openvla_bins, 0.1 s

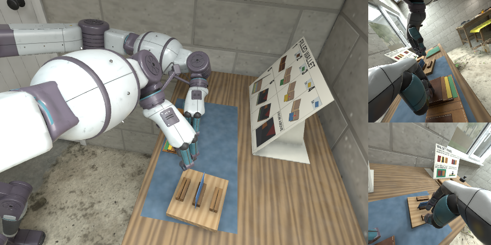R -1 90 661, 11 69 71, 55 55 -63, 12, tips 22 42 153, 29 74 155, 6 74 154. L 18 47 841, -9 92 38, -4 -39 92, 0, tips 30 -53 100, 27 -53 151, 8 -54 94. Base. Camera 632, 5 -74 -67

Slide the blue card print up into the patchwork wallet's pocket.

131 131 126 120 119 123 26 128 128 128 128 128 128 128 128 128 128 128 128 128 128 128 0 128 128 128 128 127 128 128 128 128 128 128 128
